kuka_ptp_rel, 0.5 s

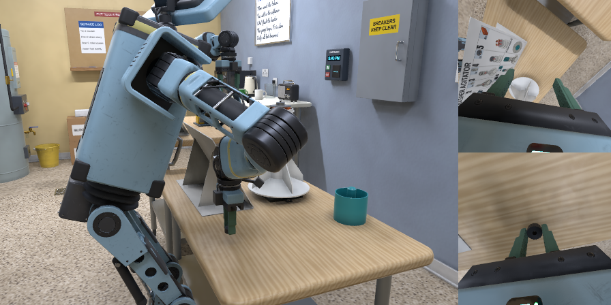R joints 76 64 -112 143 -144 75 -87, 197 -248 44, 0 0 -100, -5 -100 0, 29. L joints 130 67 -87 112 104 -106 -25, 420 353 400, 0 0 -100, 95 31 0, 80. Torso joints 451. Base. Camera -125 -1123 494, 34 91 -24, 94 -35 -1

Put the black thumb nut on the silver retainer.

R: PTP_REL {A1 16.46, A2 1.09, A3 6.23, A4 -2.26, A5 22.90, A6 2.12, A7 -20.90}
R: GRIP(24.3)
L: PTP_REL {A1 0.06, A2 0.01, A3 0.04, A4 0.00, A5 0.03, A6 -0.05, A7 0.00}
